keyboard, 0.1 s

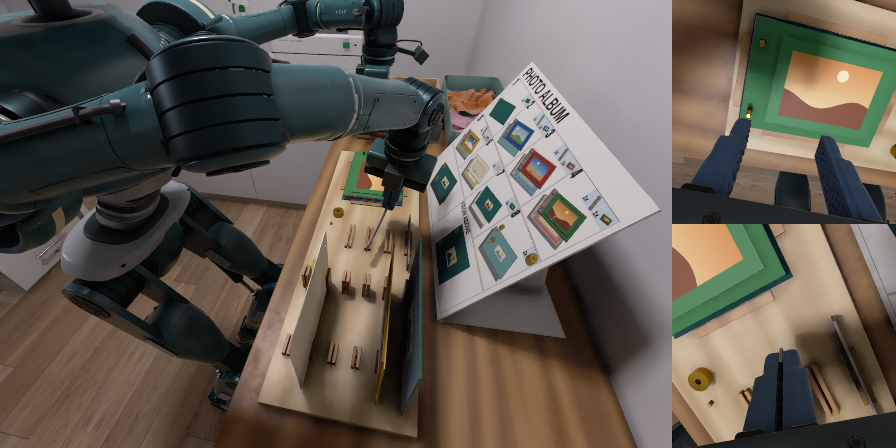R 98 398 455, -6 99 13, 90 11 -42, 2. L 81 330 664, -1 100 -7, -19 -7 -98, 52. Base. Camera 1316, -1 71 71, 100 2 0

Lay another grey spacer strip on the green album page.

R> a2 r5 w1 i3 e6 j2 x2 L> a5 r2 s12 k3 x7
